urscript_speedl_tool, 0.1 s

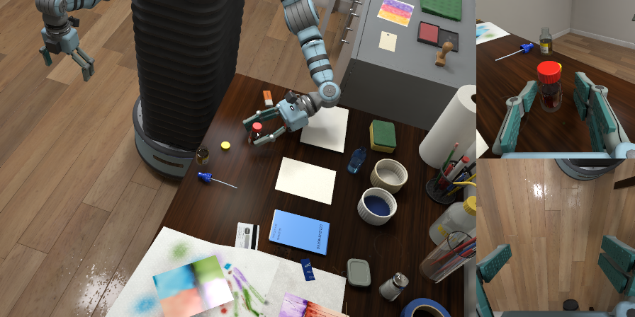R -407 934 1000, 0 100 0, 95 0 -31, 120. L 147 927 800, -85 39 -35, -38 0 92, 56. Camera 1712, 8 79 60, 99 -11 0

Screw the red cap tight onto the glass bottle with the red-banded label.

speedl(in_tool([0.000, 0.000, 0.000, 0.00, 0.00, 0.00]), a=5) # right
rq_move(0) # right
speedl(in_tool([-0.008, 0.005, 0.002, 0.00, 0.00, 0.00]), a=5) # left
rq_move(136) # left
